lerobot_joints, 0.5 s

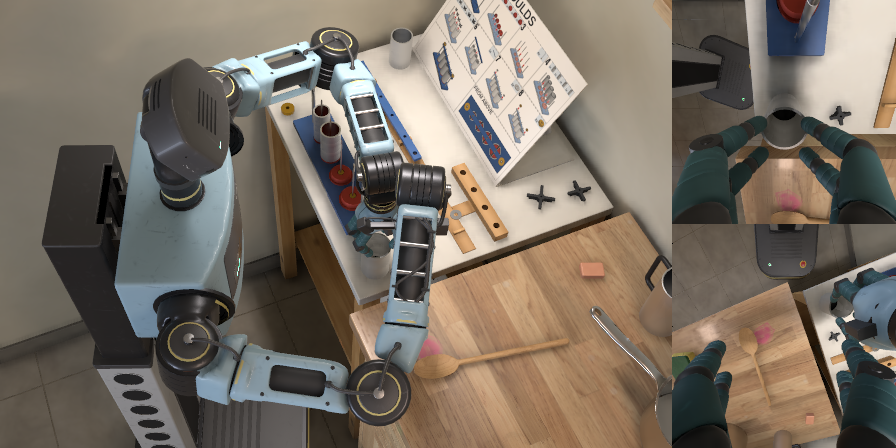R joints 85 17 -65 100 89 -114 -8, 411 -18 252, 0 0 -100, 0 100 0, 112, tips 19 -66 131, 19 66 131, -19 66 131, -19 -66 131. L joints 70 42 -77 124 -102 98 100, 368 109 110, 0 1 -100, 93 36 0, 33, tips 18 24 131, 19 -25 131, -19 -24 131, -19 24 131. Torso joints 756. Base. Camera 271 -752 1550, 1 53 -85, 100 -1 0
{"right_j1.pos": 85.0, "right_j2.pos": 16.7, "right_j3.pos": -65.4, "right_j4.pos": 99.8, "right_j5.pos": 88.8, "right_j6.pos": -113.7, "right_j7.pos": -8.3, "right_grip.pos": 100, "right_thumb_x.pos": 18.6, "right_thumb_y.pos": -65.8, "right_thumb_z.pos": 131.2, "right_index_x.pos": 18.6, "right_index_y.pos": 65.7, "right_index_z.pos": 131.2, "right_middle_x.pos": -18.6, "right_middle_y.pos": 65.7, "right_middle_z.pos": 131.2, "right_ring_x.pos": -18.6, "right_ring_y.pos": -65.7, "right_ring_z.pos": 131.2, "left_j1.pos": 70.3, "left_j2.pos": 41.8, "left_j3.pos": -76.5, "left_j4.pos": 123.8, "left_j5.pos": -102.3, "left_j6.pos": 98.4, "left_j7.pos": 100.2, "left_grip.pos": 29, "left_thumb_x.pos": 18.3, "left_thumb_y.pos": 24.3, "left_thumb_z.pos": 130.8, "left_index_x.pos": 18.6, "left_index_y.pos": -24.5, "left_index_z.pos": 131.0, "left_middle_x.pos": -18.6, "left_middle_y.pos": -24.3, "left_middle_z.pos": 130.9, "left_ring_x.pos": -18.6, "left_ring_y.pos": 24.4, "left_ring_z.pos": 131.0, "t1.pos": 755.6, "forward.pos": 0.0, "left.pos": 0.0, "turn_left.pos": 0.0}

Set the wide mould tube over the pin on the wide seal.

{"right_j1.pos": 85.0, "right_j2.pos": 16.7, "right_j3.pos": -65.4, "right_j4.pos": 99.8, "right_j5.pos": 88.8, "right_j6.pos": -113.7, "right_j7.pos": -8.3, "right_grip.pos": 100, "right_thumb_x.pos": 18.6, "right_thumb_y.pos": -65.8, "right_thumb_z.pos": 131.2, "right_index_x.pos": 18.6, "right_index_y.pos": 65.7, "right_index_z.pos": 131.2, "right_middle_x.pos": -18.6, "right_middle_y.pos": 65.7, "right_middle_z.pos": 131.2, "right_ring_x.pos": -18.6, "right_ring_y.pos": -65.7, "right_ring_z.pos": 131.2, "left_j1.pos": 69.6, "left_j2.pos": 42.5, "left_j3.pos": -77.1, "left_j4.pos": 124.0, "left_j5.pos": -103.4, "left_j6.pos": 97.5, "left_j7.pos": 99.9, "left_grip.pos": 48, "left_thumb_x.pos": 18.3, "left_thumb_y.pos": 36.8, "left_thumb_z.pos": 130.8, "left_index_x.pos": 18.6, "left_index_y.pos": -36.5, "left_index_z.pos": 131.0, "left_middle_x.pos": -18.6, "left_middle_y.pos": -36.8, "left_middle_z.pos": 130.9, "left_ring_x.pos": -18.6, "left_ring_y.pos": 36.9, "left_ring_z.pos": 131.0, "t1.pos": 755.6, "forward.pos": 0.0, "left.pos": -0.1, "turn_left.pos": 0.0}
